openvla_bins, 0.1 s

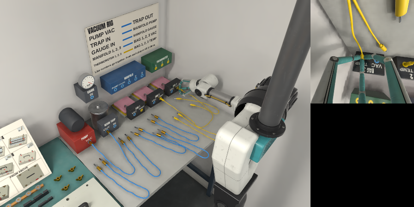R 167 -97 1766, -47 7 88, -88 5 -47, 7, tips 0 -12 198, 10 5 199, -5 2 198. Base. Camera 1101, 0 -77 -64

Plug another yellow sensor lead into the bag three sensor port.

128 128 128 128 128 128 0 128 129 128 128 128 128 130 127 127 128 128 128
